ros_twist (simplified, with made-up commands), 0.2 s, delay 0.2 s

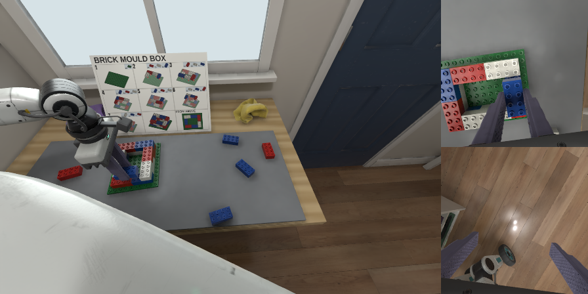R 271 -500 121, 0 0 -100, -71 -71 0, 128. L 280 400 80, 0 0 -100, -85 -53 0, 30. Base. Head 22 51. Camera 140 28 530, 58 24 -78, 38 -93 0

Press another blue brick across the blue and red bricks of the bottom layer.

right_twist: {linear: {x: 0.000, y: 0.000, z: 0.000}, angular: {x: 0.00, y: 0.00, z: 0.00}}
right_gripper: {position: 0.128}
left_twist: {linear: {x: 0.003, y: -0.012, z: -0.047}, angular: {x: 0.00, y: 0.00, z: 0.00}}
left_gripper: {position: 0.000}
cmd_vel: {linear: {x: 0.000, y: 0.000}, angular: {z: 0.00}}
head: {pan: 0.00, tilt: 0.00}
